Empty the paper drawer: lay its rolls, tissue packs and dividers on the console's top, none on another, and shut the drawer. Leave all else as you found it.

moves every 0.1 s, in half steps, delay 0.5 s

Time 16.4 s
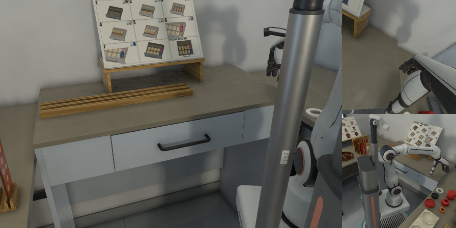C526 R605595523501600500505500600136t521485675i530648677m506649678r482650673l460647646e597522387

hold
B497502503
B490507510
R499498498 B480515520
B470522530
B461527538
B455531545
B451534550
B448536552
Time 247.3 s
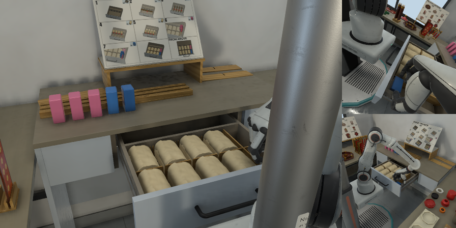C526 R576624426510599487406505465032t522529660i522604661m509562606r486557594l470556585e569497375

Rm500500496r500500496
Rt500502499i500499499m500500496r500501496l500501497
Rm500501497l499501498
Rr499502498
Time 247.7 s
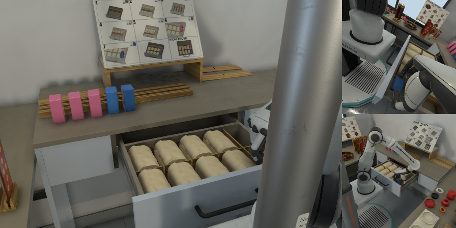C526 R576624426510599487406505465026t523533658i523599659m509561601r486557590l470556581e569497375

R499502498i500498499
Rm500500499r499501498l501500499
Rt500502499m500500498r500501498l501501498
Rt500501499i500499499
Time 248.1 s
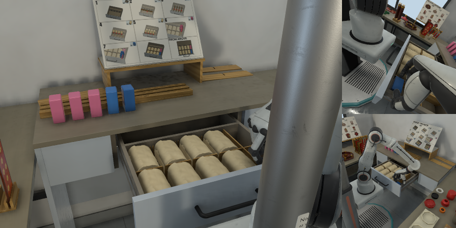C526 R576625426510599487406505465026t523533657i523600659m509562596r486558586l470557577e569497375

Rt500502499
R500502500m500500501r500500501l500499501
Ri500498499
Rm500500502
R499502498l501500501
Rr500500501
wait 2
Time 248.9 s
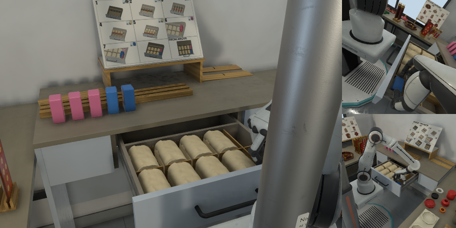C526 R576625426510599487406505465027t523533656i523600658m509563593r486560583l469558575e569498375

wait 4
R500498500
R500498500501500502500
R500496500t501504498i501497498
R500496500
R500494500t501505498i501496499m500500499r500500499l500500499
R500494500t500506498i500494499m500500498r500500498l500501498
R500488500t500507498i501493498m500501497r500501497
R501482502m500501497r499501497l500501498
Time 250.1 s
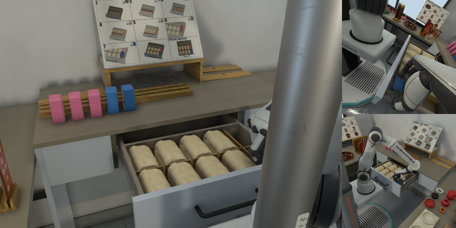C526 R576625426509599488406504465027t523533656i523600657m509563595r486560585l470558577e569498375

R502478499
R502476499m500500498r500501498l500501498
R500476500
R500480500
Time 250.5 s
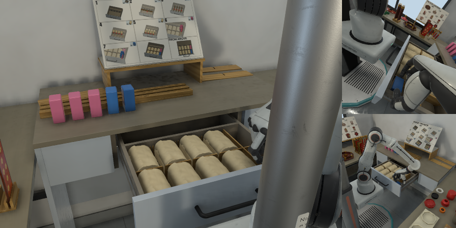C526 R576624426509599488406504465026t523534655i524600657m509563594r486560584l469558576e569497375

R500488500
hold
hold
hold
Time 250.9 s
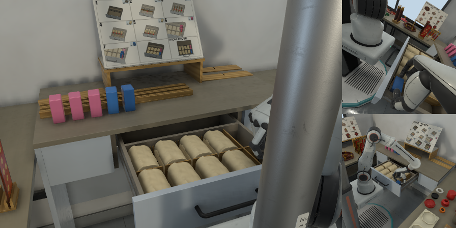C526 R576619426509599488406504465027t523534655i524599657m509564591r485561581l469559573e568497373

R500494500
R500488500
R502482499500500500500
R502476499
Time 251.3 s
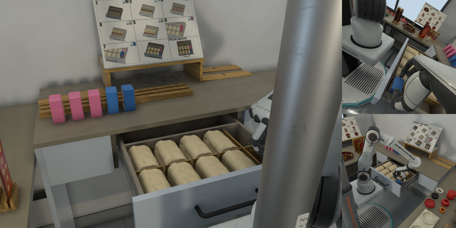C526 R576617426509599488406504465027t523533655i524599657m509564590r486561580l469560572e568496371

R500470500
R498466501
R498462501
R496458501500504500500
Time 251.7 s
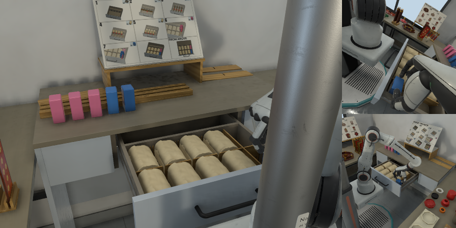C526 R576615426509599488406504465027t523533655i524599657m509564590r486561580l469560572e567496371

R492452501498508501500
R488444503498510501500
R484440504500510500500
R480440504498512501500
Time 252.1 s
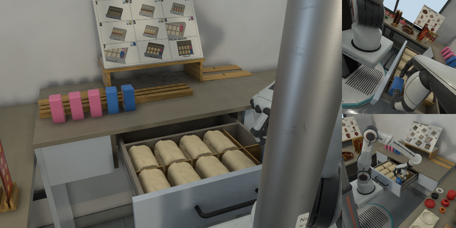C526 R576608426509599488406504465027t523533655i524599657m509564590r486561580l469560572e566495368

R474444510498516501500
R469452519498520501500
R457468532498524501500
R447478545498528501500
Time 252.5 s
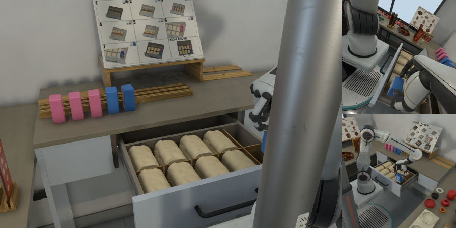C526 R574597427508599488404504471027t523533655i524599657m509564590r486561580l469560572e564494363

R438490550496532501500
R430496556499534503500
R430502558500534504500
R430502558501534504500
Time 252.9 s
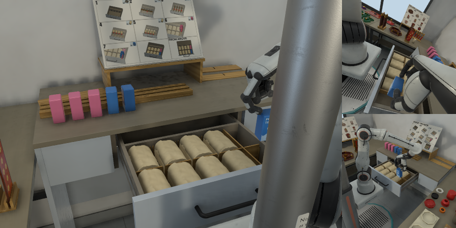C526 R568586430506599486401504484027t523533655i524599657m509564590r486561580l469560572e562493358

R430502558501536504500
R428502558503536503500
R428500558503536503500
R427498559503536503500
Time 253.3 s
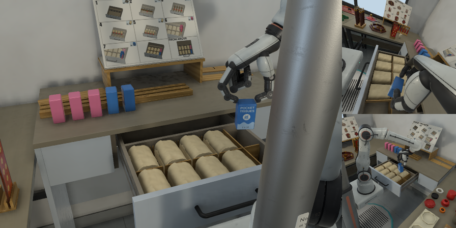C526 R553584442502598481400504508027t523534655i524599657m509564590r486561580l469560572e561494360

R427498561503536503500
R427500561501536504500
R428500558501536504500
R431498555503536503500
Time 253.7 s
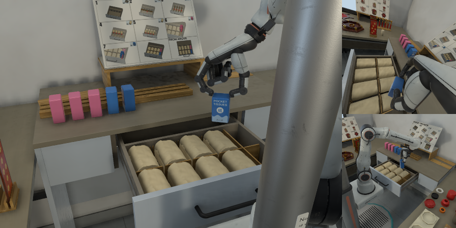C526 R538585455496598479406503533026t523534655i524599657m509564590r486561580l469560572e561494364

R431498555503536503500
R428496558503536503500
R428498557503536503500
R428498557503536503500
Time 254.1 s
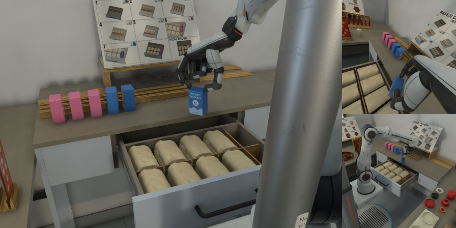C526 R521584469489597478418504557026t523534655i524599657m509564590r486561580l469560572e559495368

R431500549503532501500
R433502544503530501500
R441504530503522503500
R447504519503516503500
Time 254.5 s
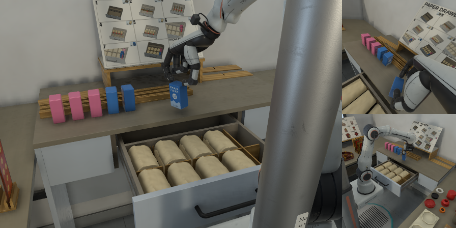C526 R505584482483597480436504577026t523534655i524599657m509564590r486561580l469560572e556496372

R451508507503512501500
R452510499504510500500
R460510497504506499500
R466510496502504499500
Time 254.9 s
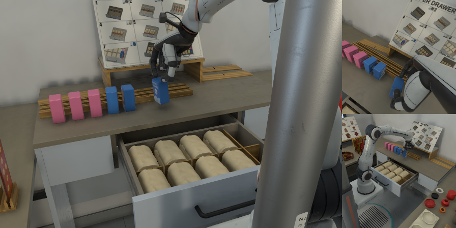C526 R490584492478596484455505589026t523534655i524599657m509564590r486561580l469560572e551498377

R476506499501504502500
R487504499
R497500499
hold
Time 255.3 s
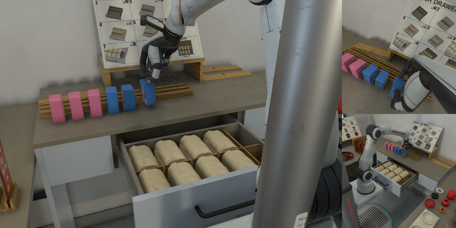C526 R479586494477596486463504593026t523534655i524599657m509564590r486561580l469560572e547499379

hold
hold
hold
hold
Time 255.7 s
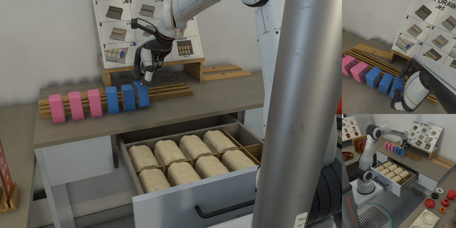C526 R474588494476596487464504593026t523534655i524599657m509564590r486561580l469560572e545500380

R504496499
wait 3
R501500497
R501502497
R502504499
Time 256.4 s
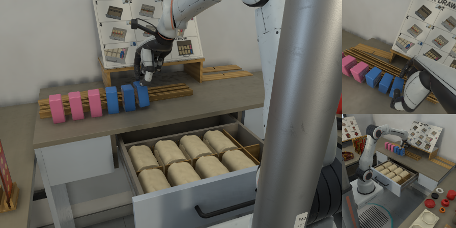C526 R474588494476596487464504593026t523534655i524599657m509564590r486561580l469560572e545500380

R502504499
R502504499
R502504499
R502504499500502500500
R502504499
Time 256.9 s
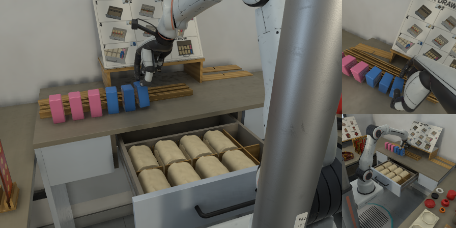C526 R474588494476596487464504593026t523534655i524599657m509564590r486561580l469560572e545500380

R501504497
R502498499
R501496497
hold
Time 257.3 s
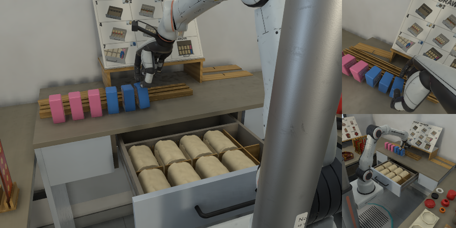C526 R474590494476596487464504593026t523534655i524599657m509564590r486561580l469560572e545500381

hold
hold
hold
Rt500505498i500496499
